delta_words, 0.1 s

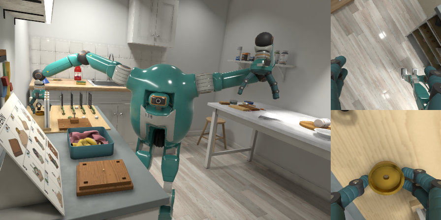R -764 423 1391, 0 100 -1, 99 0 13, 51, tips 0 -35 145, 12 33 146, -12 33 146. L 411 113 947, -4 95 -29, -99 0 14, 126, tips 0 75 145, 12 -74 147, -12 -74 147. Base. Camera 451, 2 23 97, 100 -10 0

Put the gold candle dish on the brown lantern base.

R up 7 close 15t500514497i500489498m500489498 L right 0 B500500500
